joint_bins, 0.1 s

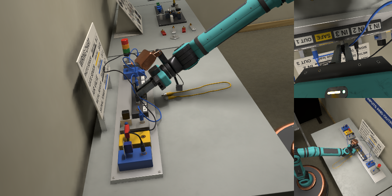R joints 29 2 121 103 22 -114, 745 -283 67, 89 -7 -44, 9 100 2, 12. Camera 1005 703 627, -24 -83 -50, -93 35 -14

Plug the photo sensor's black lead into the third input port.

128 128 128 128 128 128 0
